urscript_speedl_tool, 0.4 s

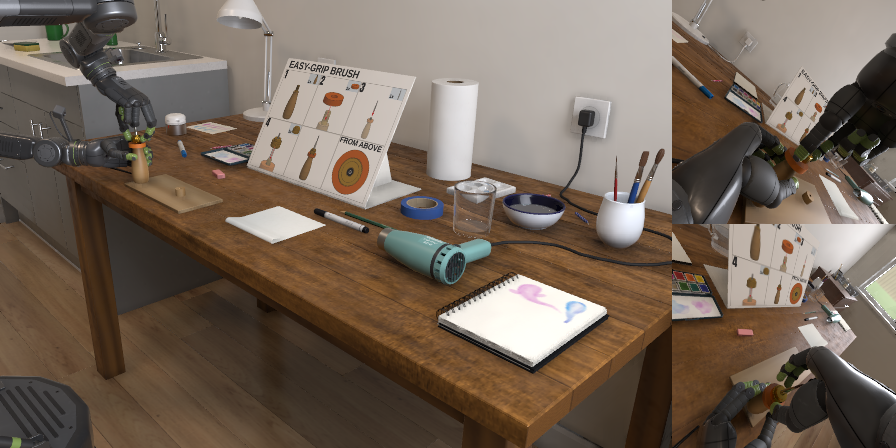R -458 356 1430, 1 100 -2, 96 -2 -28, 29, tips 14 25 124, 23 70 125, 6 68 124, -10 42 57, -22 41 52. L -455 402 1430, 80 9 -59, -60 6 -80, 19, tips 16 -26 124, 21 -59 125, 5 -62 125, -12 -64 121, -28 -61 109. Base. Camera 476, 0 37 93, 100 0 0

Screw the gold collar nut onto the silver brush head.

speedl(in_tool([-0.003, 0.000, -0.001, 0.00, -0.01, -2.06]), a=5) # right
rq_move(163) # right
set_thumb([0.000, 0.000, 0.000]) # right
set_index([0.000, 0.000, 0.000]) # right
set_middle([0.000, 0.001, 0.002]) # right
set_ring([-0.001, 0.000, 0.009]) # right
set_little([0.002, -0.005, 0.012]) # right
speedl(in_tool([0.000, 0.001, 0.002, 0.00, 0.00, 0.00]), a=5) # left
rq_move(244) # left
set_thumb([0.000, 0.000, 0.000]) # left
set_index([0.000, 0.000, 0.000]) # left
set_middle([0.000, 0.000, 0.000]) # left
set_ring([0.000, 0.000, 0.000]) # left
set_little([0.000, 0.000, 0.000]) # left
set_base([0.000, 0.000, 0.000])
